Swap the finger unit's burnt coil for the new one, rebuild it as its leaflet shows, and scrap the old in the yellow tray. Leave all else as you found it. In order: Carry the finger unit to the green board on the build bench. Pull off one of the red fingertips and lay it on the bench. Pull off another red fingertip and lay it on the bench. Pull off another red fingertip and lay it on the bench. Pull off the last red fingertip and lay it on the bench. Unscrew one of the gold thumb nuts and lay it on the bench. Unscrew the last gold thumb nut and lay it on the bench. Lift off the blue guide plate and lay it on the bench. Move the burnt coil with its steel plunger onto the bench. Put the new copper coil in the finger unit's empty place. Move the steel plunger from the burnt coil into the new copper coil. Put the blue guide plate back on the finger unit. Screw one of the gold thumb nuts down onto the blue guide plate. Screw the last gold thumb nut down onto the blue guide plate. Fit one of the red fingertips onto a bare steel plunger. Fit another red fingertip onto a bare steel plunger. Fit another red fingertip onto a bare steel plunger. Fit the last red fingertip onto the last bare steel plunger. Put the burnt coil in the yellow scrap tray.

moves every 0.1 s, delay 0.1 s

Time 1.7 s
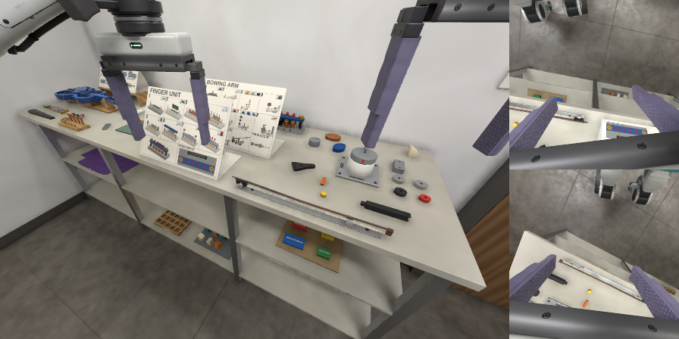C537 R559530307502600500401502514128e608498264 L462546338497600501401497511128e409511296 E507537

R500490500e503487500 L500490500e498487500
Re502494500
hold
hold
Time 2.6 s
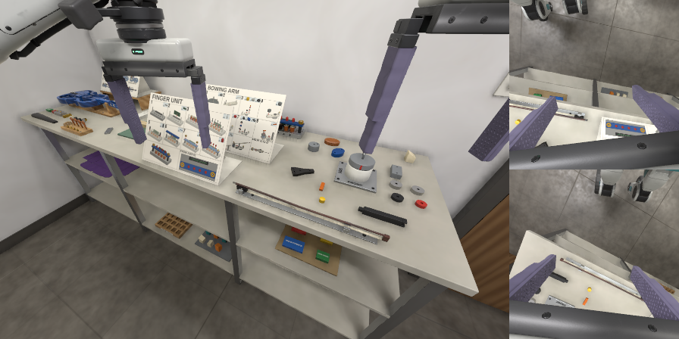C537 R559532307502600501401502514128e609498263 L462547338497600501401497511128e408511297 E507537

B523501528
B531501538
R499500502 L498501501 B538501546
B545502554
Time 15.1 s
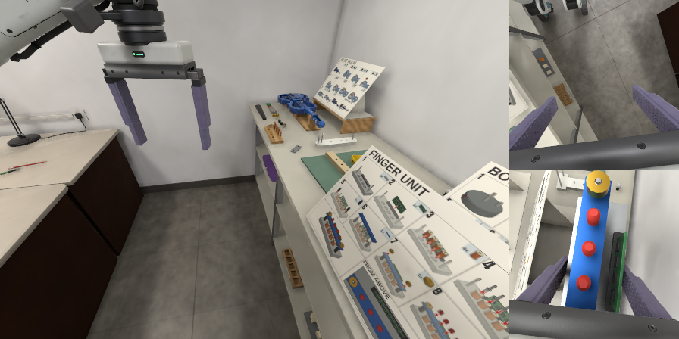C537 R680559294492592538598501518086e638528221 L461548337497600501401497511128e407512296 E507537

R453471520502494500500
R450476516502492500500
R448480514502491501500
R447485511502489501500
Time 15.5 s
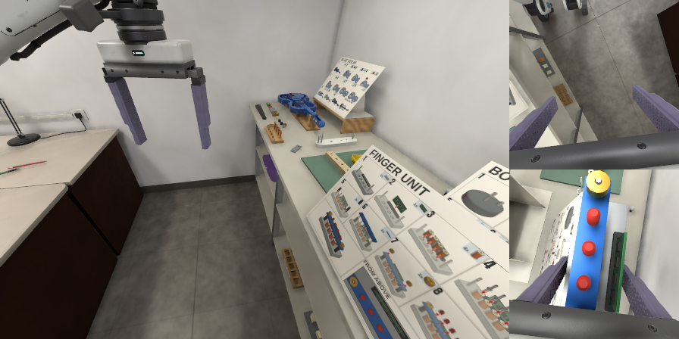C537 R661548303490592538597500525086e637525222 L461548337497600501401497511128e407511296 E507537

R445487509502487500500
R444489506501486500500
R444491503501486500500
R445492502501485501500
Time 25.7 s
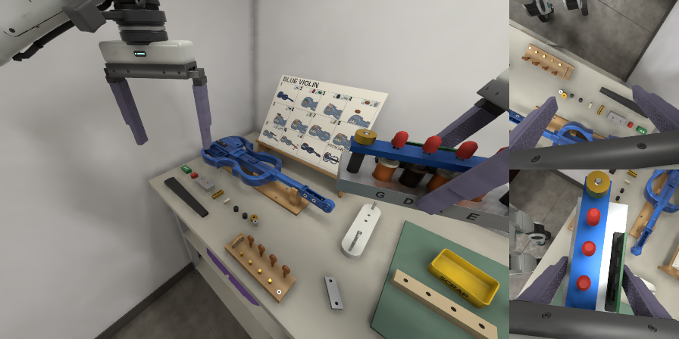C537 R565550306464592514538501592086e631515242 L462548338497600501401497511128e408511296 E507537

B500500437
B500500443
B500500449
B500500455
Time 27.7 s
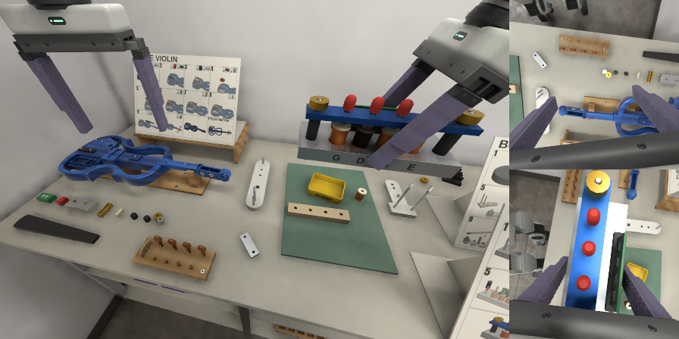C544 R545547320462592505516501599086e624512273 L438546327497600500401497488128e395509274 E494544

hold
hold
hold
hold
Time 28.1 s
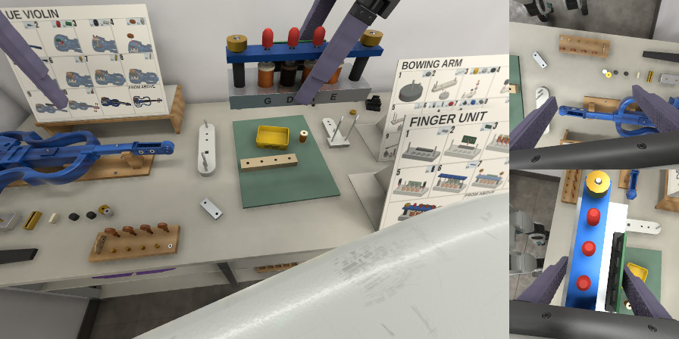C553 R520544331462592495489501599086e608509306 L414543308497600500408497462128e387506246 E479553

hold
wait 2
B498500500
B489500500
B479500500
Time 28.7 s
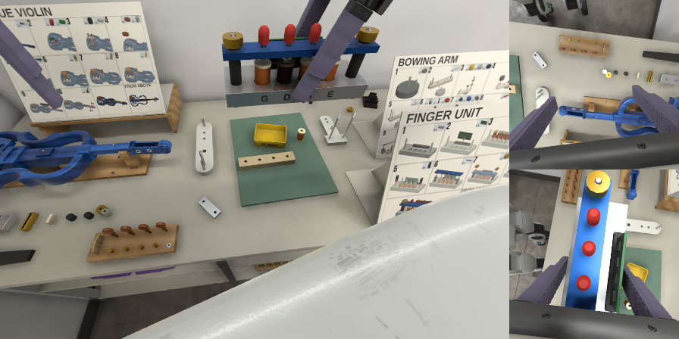C553 R519544331462592494488501599086e608509307 L414543308497600500408497461128e387506245 E478553

B476500500
B484500500
hold
hold
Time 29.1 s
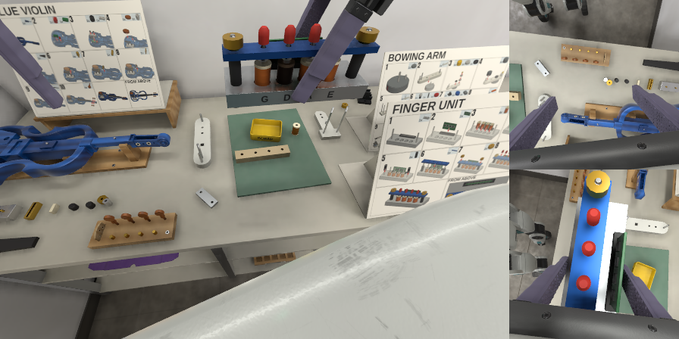C553 R519544331462592495488501599086e607510308 L414542308497600500408497461128e386506247 E478553

hold
hold
hold
hold
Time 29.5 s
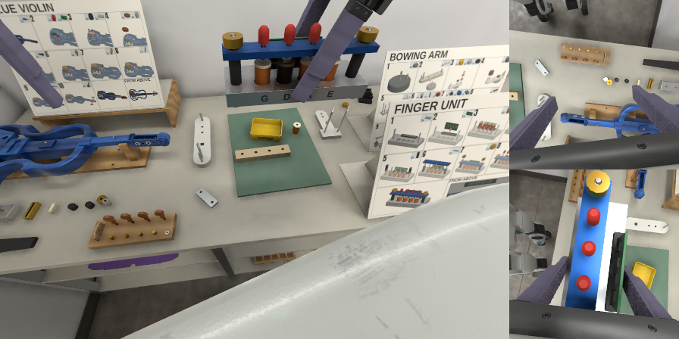C553 R519544331462592494488501599086e608509307 L414543308497600500408497461128e387506246 E478553

hold
R500502500
R500512500
R499526501
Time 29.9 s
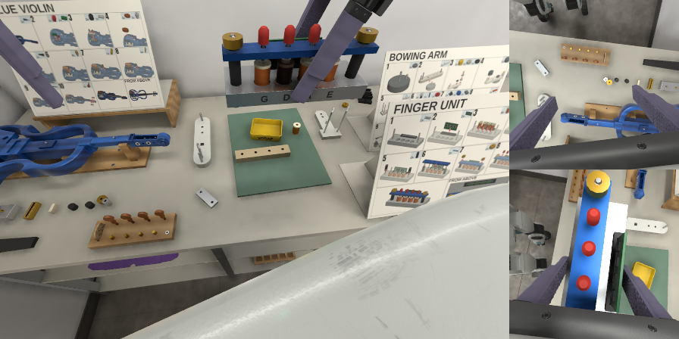C553 R519546331462592495488501599086e608510307 L414543308497600500408497461128e387506246 E478553

R497536504
R496543504499499500500
R496544504e500513503
R496544503e499512503
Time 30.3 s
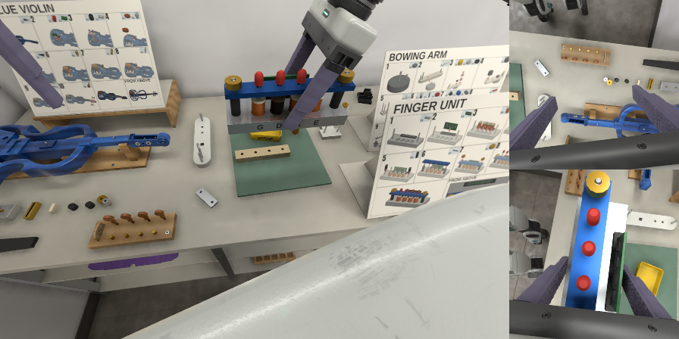C553 R517563333462592494488501599086e610516308 L414543308497600500408497461128e387506246 E478553

R497544502e500512502
R497544502e497514504
R498544502e497514504
R498544501e498512503
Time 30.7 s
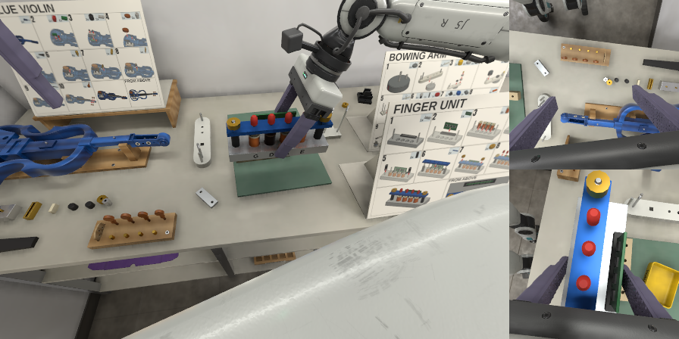C553 R515586335463593494488502599086e609523310 L414543308497600500408497461128e387506246 E478553

R500543499e497512503
R500536498e497511503
R500528499
R500518499
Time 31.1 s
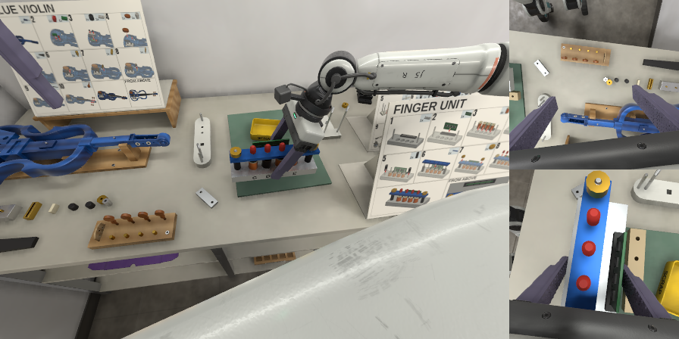C553 R515608335463592494488502599086e608529311 L414543308497600500408497461128e387506245 E478553

R500512498
R500507498
R500506499
R501501499
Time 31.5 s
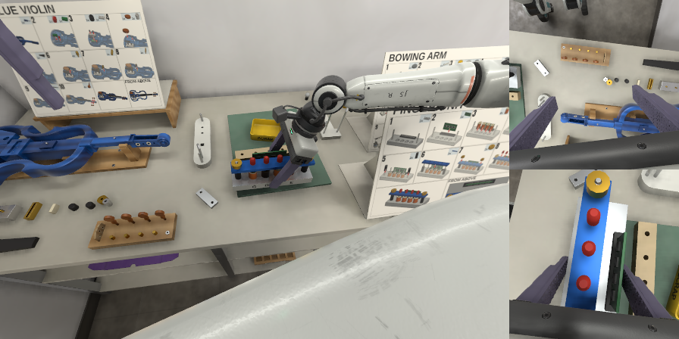C553 R515618335462592494488502599086e606532313 L414543308497600500408497461128e387506245 E478553

R500495499
hold
hold
hold
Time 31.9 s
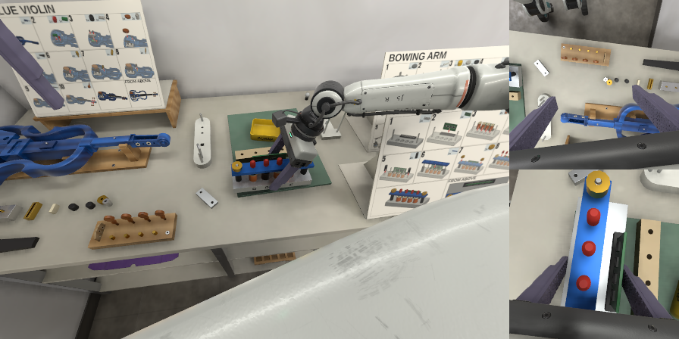C553 R515619335462592494488502599086e606533313 L414543308497600500408497461128e387506245 E478553

hold
R500493500
R499493500
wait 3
R501494500
R501496500
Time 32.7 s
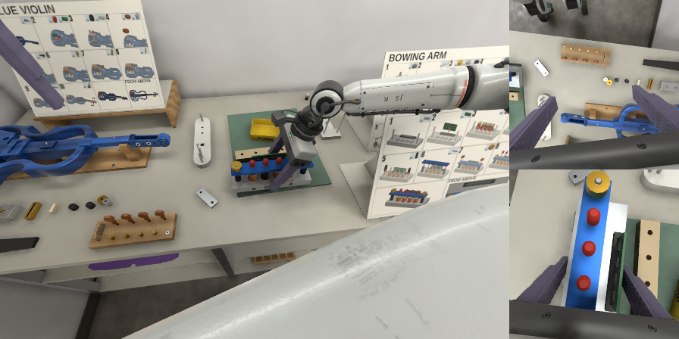C553 R514619335463592494487502599086e606533313 L414543308497600500408497461128e387506245 E478553

R501498499
R500499499
R500499499
R500499500
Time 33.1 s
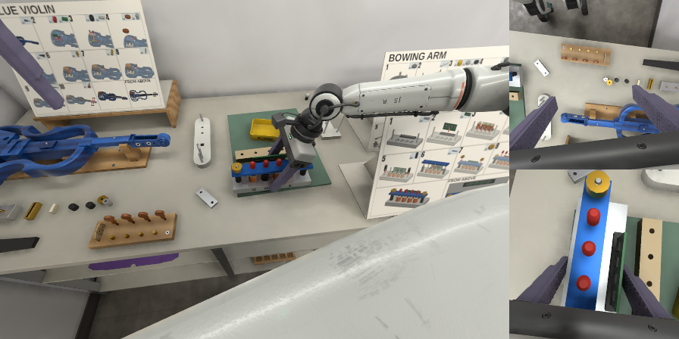C553 R514621336462592494488502599086e606533313 L414543308497600500408497461128e386506246 E478553

R500502500
R501494500
hold
hold
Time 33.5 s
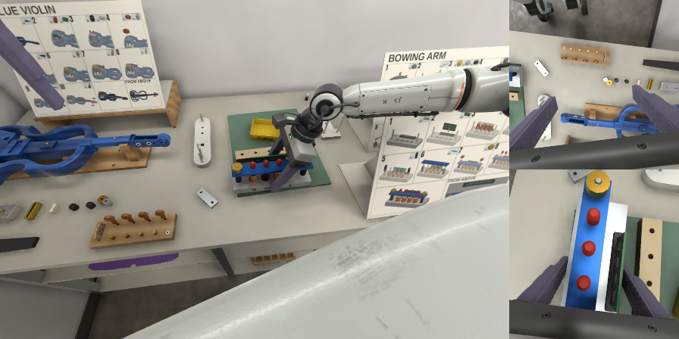C553 R515621336462592494488502599086e606534313 L414543308497600500408497461128e387506245 E478553

hold
hold
hold
R499500499500500500517
hold
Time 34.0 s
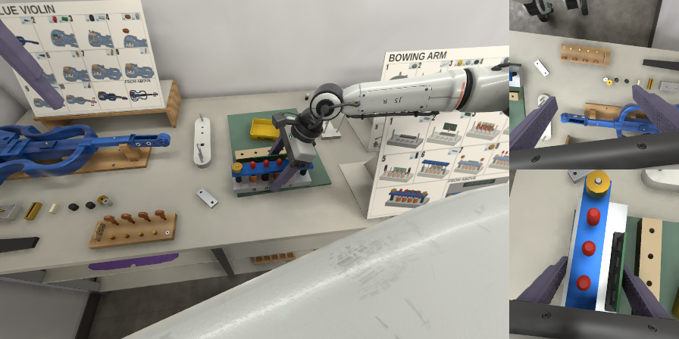C553 R515621336462592494487502599086e606534313 L414543308497600500408497461128e387506246 E478553

R499500499
hold
R502502498500500498500
R501497498500500497500
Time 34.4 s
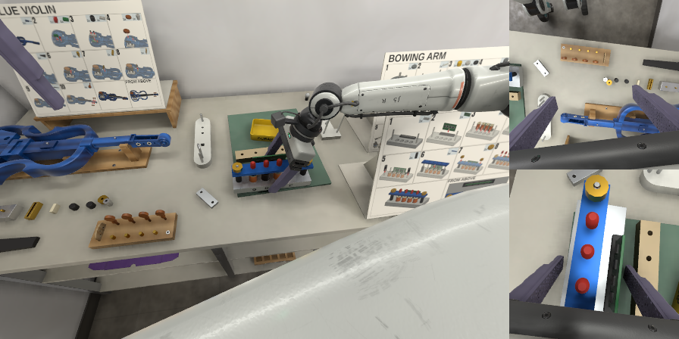C553 R514621336462592494488501599103e606534314 L414543308497600500408497461128e387506246 E478553

R499489498500500495500
R497476499501500491500
R495464499502500487460
R493458498502500485460
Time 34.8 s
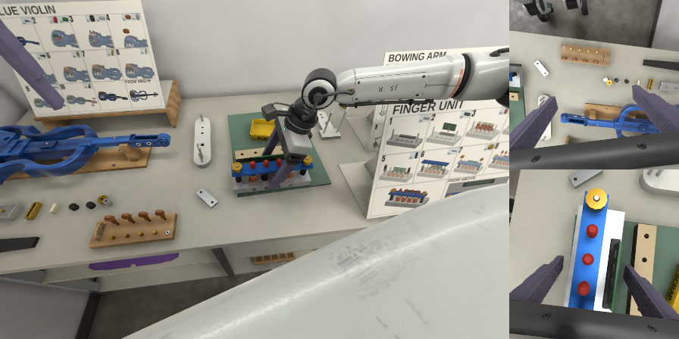C553 R513613336472596495488501599103e602531316 L414543308497600500408497461128e386506246 E478553

R491458497501500484460e462470516
R485468494501500485500
R478480490502500487460
R479492490501500491460
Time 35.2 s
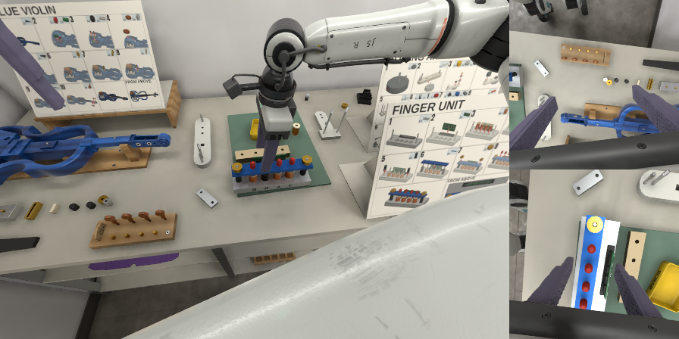C553 R508597334494600498488502599060e587519322 L414543308497600500408497461128e387506246 E478553

R485499493500500495500
R492502496500500498500
hold
hold
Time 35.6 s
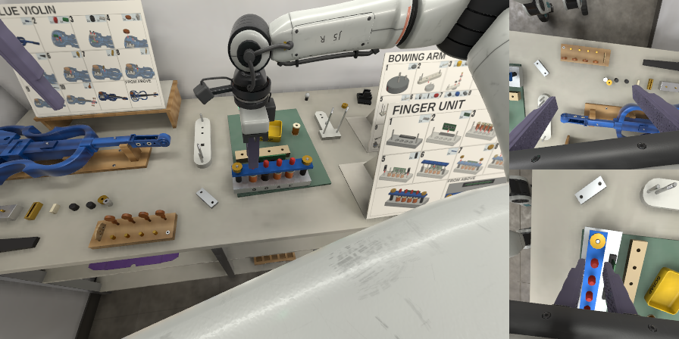C553 R502596331501600498489502599030e575516325 L414543308497600500408497461128e387506246 E478553

hold
hold
hold
R501501500
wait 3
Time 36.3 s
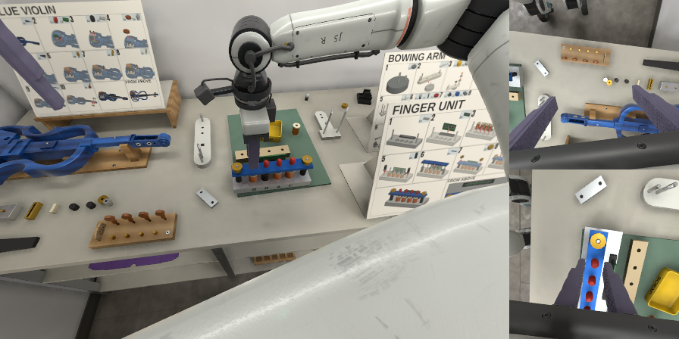C553 R503596331501600498488502599030e575516325 L414543308497600500408497461128e387506246 E478553

R501507501
R501514502
R500514501
R500510501
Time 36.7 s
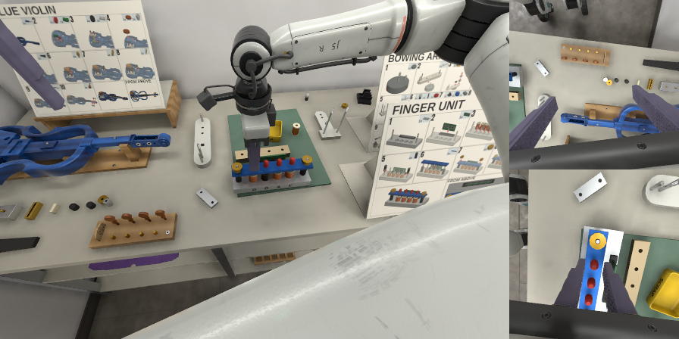C553 R503600331501600498488502599030e575518326 L414543308497600500408497461128e387506246 E478553

R500506500
hold
hold
R500500500500499500479
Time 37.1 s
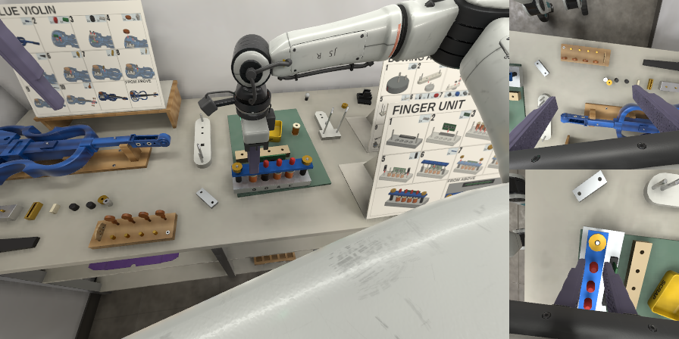C553 R503602331501600498488502599030e575519326 L414543308497600500408497461128e387506246 E478553

hold
hold
hold
hold
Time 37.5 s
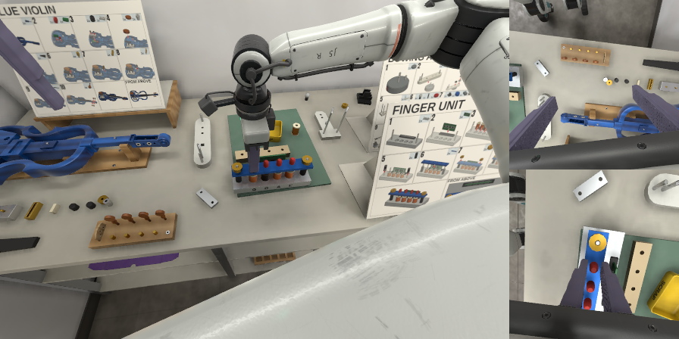C553 R503602331501600498488502599014e575519326 L414543308497600500408497461128e387506246 E478553

hold
R500499500
R500496500500500500495
R500492500
R500490500
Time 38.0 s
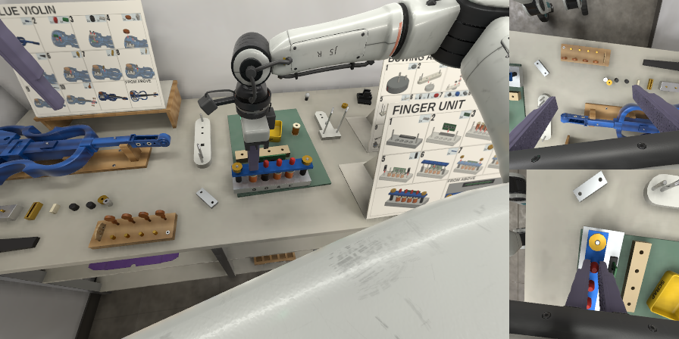C553 R503601331501600498488502599014e575519326 L414543308497600500408497461128e387506246 E478553

R500490500
R500487500
R500486500
R500492500
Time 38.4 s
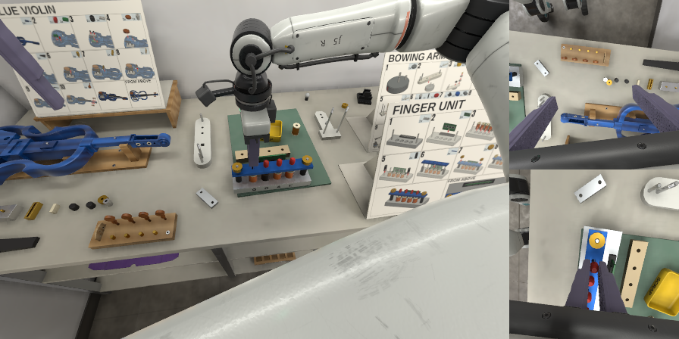C553 R503597331501600499488502599014e575517326 L414543308497600500408497461128e387506246 E478553

hold
R500501500
hold
hold
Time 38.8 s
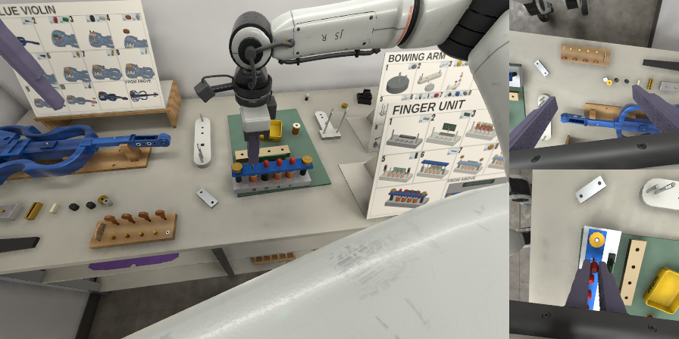C553 R503595331501600498488502599014e575516325 L414543308497600500408497461128e387506246 E478553

hold
R497492498
R492483495e491489499
R479478489e479486500
R467481484e468487501
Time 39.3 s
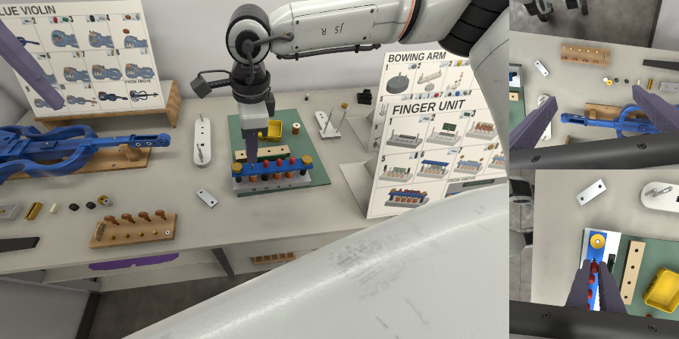C553 R501592330501600498488502599014e574514325 L414543308497600500408497461128e386506246 E478553

R464500482
R468522483500501500500
R477540488
R485548494
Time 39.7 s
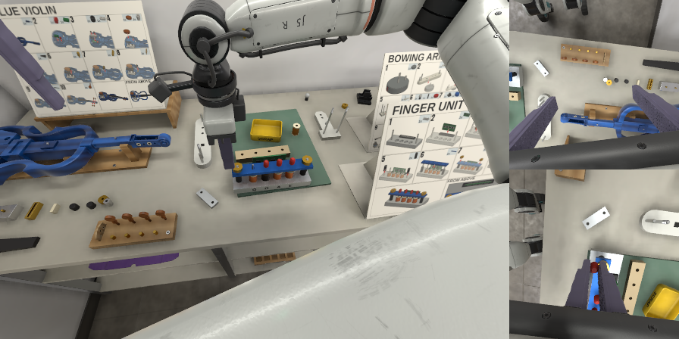C553 R487592323502600498488502599014e559513326 L414543308497600500408497461128e387506246 E478553

R491552496
R495551497
R498545499
R499536499
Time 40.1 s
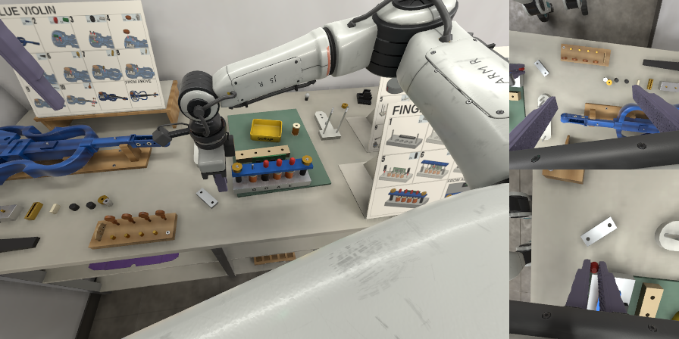C553 R482614321502600498489502599013e552524328 L414543308497600500408497461128e387506246 E478553

R500523500e497509500
R501513500500500500516
hold
R500501500
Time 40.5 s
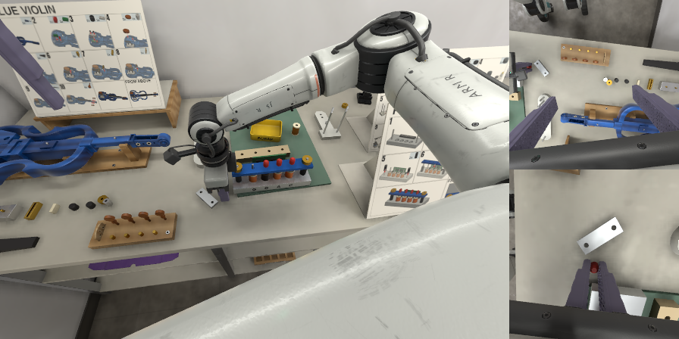C553 R482625321502600498489502599013e550529328 L414543308497600500408497461128e387506246 E478553

hold
hold
hold
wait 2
R500492500
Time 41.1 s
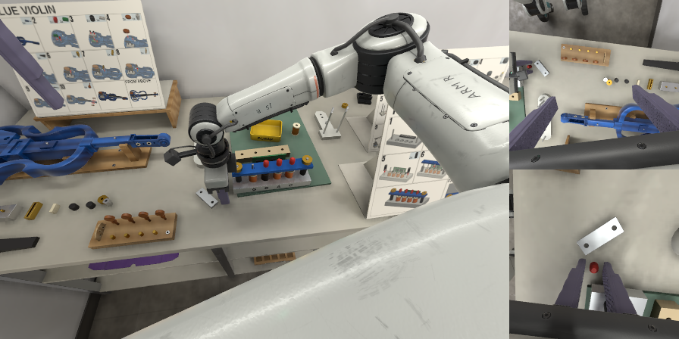C553 R482625321502600498488502599029e550530328 L414543308497600500408497461128e387506246 E478553

R500483500
R501471500
R501460500
R503454502
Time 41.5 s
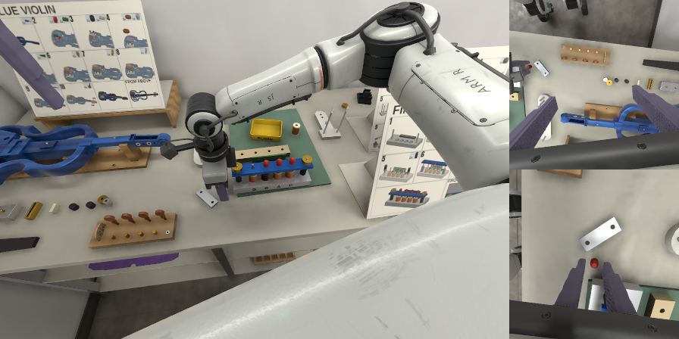C553 R482618321501600498488502599029e551526328 L414543308497600500408497461128e387506246 E478553

R505452502
R508452503
R513454504
R521461508500500500500e524479495
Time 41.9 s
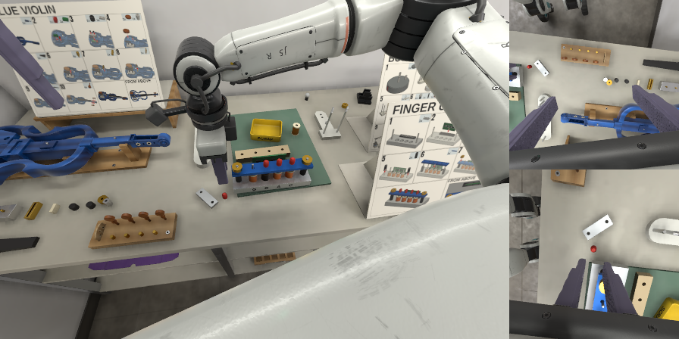C553 R484597322501600499488502599029e557516327 L414543308497600500408497461128e387506246 E478553

R529470511
R537487514
R540505516
R538519516
